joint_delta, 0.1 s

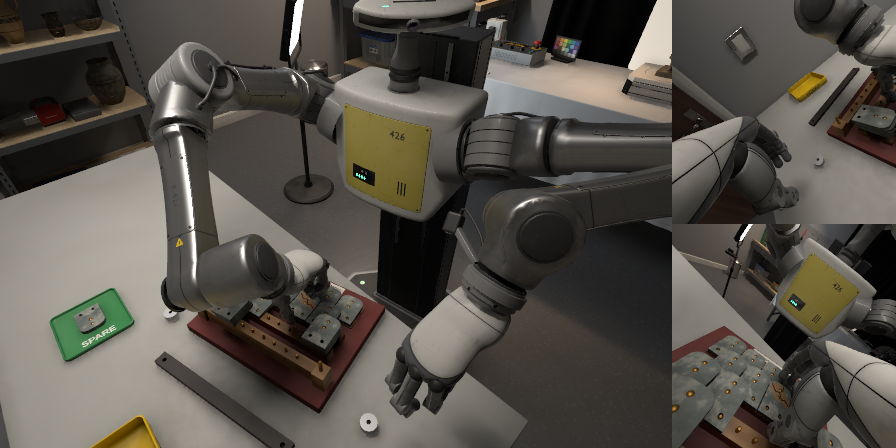R joints 117 19 -121 72 -15 91 39, 482 73 54, -6 -2 -100, -99 -13 6, 61, tips 12 12 134, 26 90 136, 7 90 136, -10 43 72. L joints 128 101 -122 139 77 -50 53, 527 330 127, 0 0 -100, -97 23 0, 35, tips 14 -25 134, 25 -76 135, 7 -77 135, -11 -43 71. Torso joints 557. Base. Camera 772 408 589, -58 -50 -64, -63 78 -4

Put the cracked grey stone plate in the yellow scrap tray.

R496499499502497495500501t500500500i500500500m500500500r500500500 L500500500500500500500501t500500499i500500500m500500499r500500500 B500500500
